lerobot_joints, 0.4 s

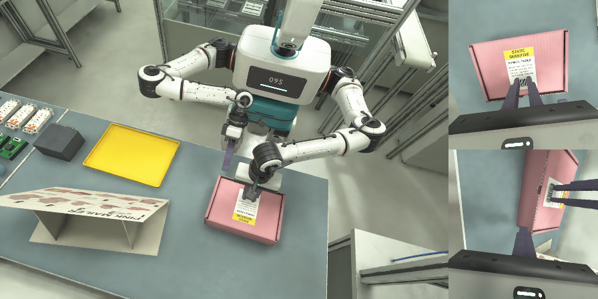R joints 98 32 -95 136 57 -94 15, 427 -92 937, 62 0 -79, 79 0 62, 0. L joints 104 9 -97 71 103 -89 61, 519 17 951, 3 0 -100, -1 -100 0, 20. Torso joints 308. Base. Camera 837 -46 1701, -53 -8 -84, -27 96 8
{"right_j1.pos": 97.7, "right_j2.pos": 31.6, "right_j3.pos": -95.1, "right_j4.pos": 136.2, "right_j5.pos": 57.1, "right_j6.pos": -94.4, "right_j7.pos": 14.8, "right_grip.pos": 0, "left_j1.pos": 104.0, "left_j2.pos": 8.7, "left_j3.pos": -97.2, "left_j4.pos": 70.6, "left_j5.pos": 103.3, "left_j6.pos": -89.4, "left_j7.pos": 60.5, "left_grip.pos": 16, "t1.pos": 307.7, "forward.pos": 0.0, "left.pos": 0.0, "turn_left.pos": 0.0}

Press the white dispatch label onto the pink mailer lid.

{"right_j1.pos": 105.6, "right_j2.pos": 45.3, "right_j3.pos": -86.4, "right_j4.pos": 134.5, "right_j5.pos": 70.4, "right_j6.pos": -92.5, "right_j7.pos": -1.4, "right_grip.pos": 42, "left_j1.pos": 103.0, "left_j2.pos": 9.8, "left_j3.pos": -97.4, "left_j4.pos": 73.7, "left_j5.pos": 102.6, "left_j6.pos": -88.4, "left_j7.pos": 62.4, "left_grip.pos": 16, "t1.pos": 307.6, "forward.pos": -0.1, "left.pos": -0.1, "turn_left.pos": 0.0}
